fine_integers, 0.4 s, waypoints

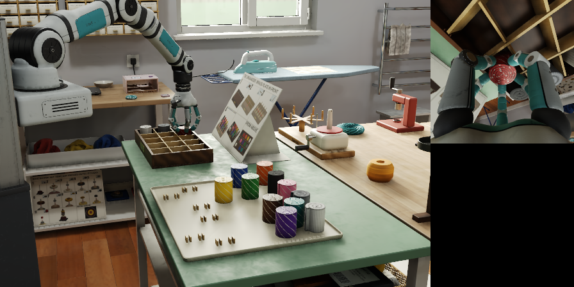R 690 253 872, 0 -1 -100, 31 95 -1, 47, tips 0 -32 146, 29 -10 146, 18 25 146, -19 26 146, -31 -10 146. Base. Camera -382 -1441 1396, 56 78 -28, 81 -59 -1
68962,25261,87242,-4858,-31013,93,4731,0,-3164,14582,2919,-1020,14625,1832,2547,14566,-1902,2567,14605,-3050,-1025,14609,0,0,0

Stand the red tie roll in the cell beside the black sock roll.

68940,25347,87213,-4856,-31017,86,5274,0,-3449,14607,3160,-1137,14641,2039,2757,14616,-2053,2799,14583,-3290,-1038,14630,3,-35,0
